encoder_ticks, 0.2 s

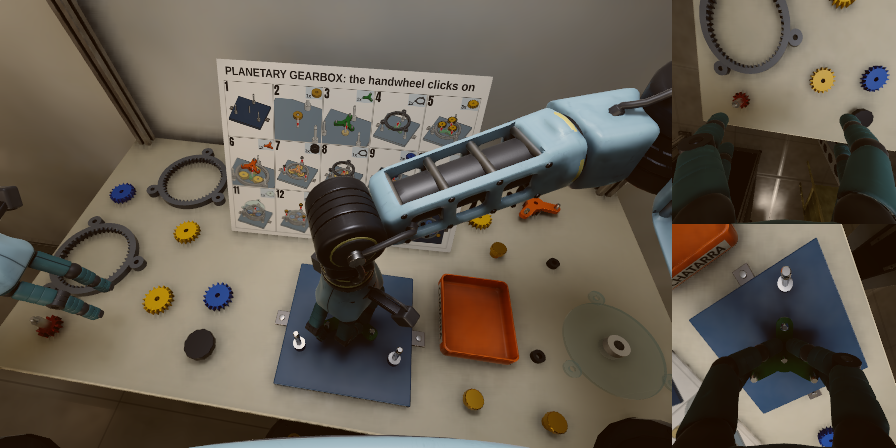R joints 96 21 -105 124 -88 79 141, 284 -26 67, -6 -7 -100, -78 63 0, 2, tips 19 -8 128, 19 10 128, -19 47 131, -19 -47 131. L joints 122 109 -115 139 -92 102 -58, 291 372 134, 0 0 -100, 0 -100 0, 112, tips 19 66 131, 19 -66 131, -19 -66 131, -19 66 131. Torso joints 701. Base. Head -1 56. Camera 124 0 540, 56 -1 -83, -2 -100 0
3143,2283,852,3463,1043,2946,3654,2,19,-8,128,19,10,128,-19,47,131,-19,-47,131,3440,3290,745,3629,1002,3206,1386,112,19,66,131,19,-66,131,-19,-66,131,-19,66,131,701,0,0,2048,2033,2680

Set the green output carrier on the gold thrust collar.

3135,2280,842,3460,1030,2939,3656,0,19,-6,127,19,5,126,-19,28,131,-19,-29,131,3440,3290,745,3629,1002,3206,1387,112,19,66,131,19,-66,131,-19,-66,131,-19,66,131,701,0,0,2048,2034,2680
